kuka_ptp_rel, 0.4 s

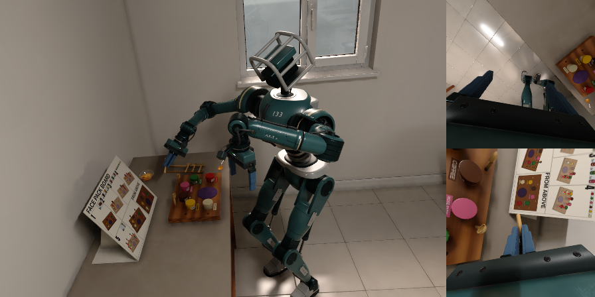R joints 51 64 -55 115 -136 62 -38, 546 -286 160, 70 7 -71, 71 -3 70, 8. L joints 116 52 -93 88 106 -108 39, 469 299 351, 0 0 -100, 0 -100 0, 110. Torso joints 376. Base. Camera 990 1153 1017, -42 -78 -47, -85 51 -9

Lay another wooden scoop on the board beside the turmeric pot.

R: PTP_REL {A1 13.12, A2 -23.01, A3 -10.93, A4 -9.27, A5 -9.87, A6 23.89, A7 -10.17}
R: GRIP(0.0)
